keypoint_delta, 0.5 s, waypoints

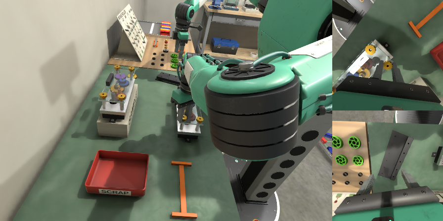R 110 396 1022, 0 100 0, 19 0 -98, 80. L 113 451 543, 0 100 1, -82 0 -57, 25. Base. Camera 552, 6 62 78, 99 -10 0

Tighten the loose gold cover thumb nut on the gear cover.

R500501500500499500500499500 L500499499501499541497500456 B500500500
